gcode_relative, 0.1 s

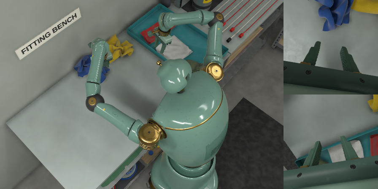R 506 -222 964, 3 17 -98, 98 -20 0, 46. L 668 76 923, 9 -3 -100, -28 -96 0, 48. Base. Camera -155 644 2330, 33 -36 -87, -73 -68 1

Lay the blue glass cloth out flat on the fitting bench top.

T1 G91 G1 X-0.5 Y-0.5 Z-1.3
T2 G91 G1 X0.5 Y0.1 Z-2.2
M100 (base) -0.1 0.2 -0.1
